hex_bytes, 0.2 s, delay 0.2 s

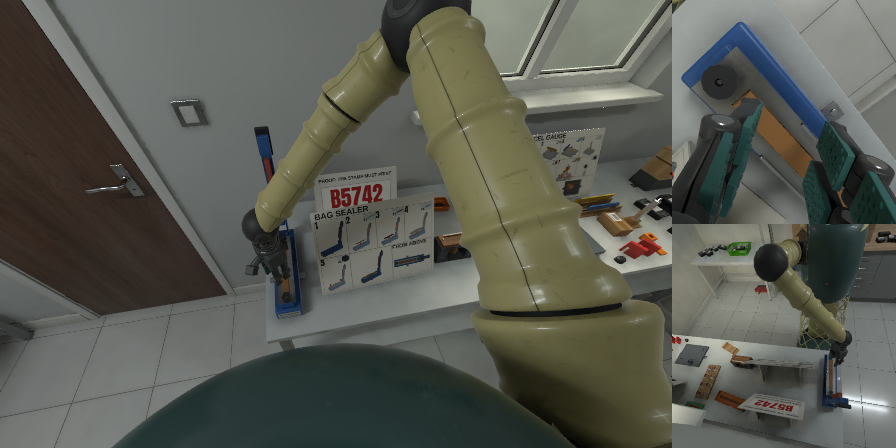R -180 696 410, -1 100 5, -69 -4 72, 41. Base. Head -8 49. Camera 849, 0 76 66, 100 0 0

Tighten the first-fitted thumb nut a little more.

89171D86081B82757FA9A800800800800800
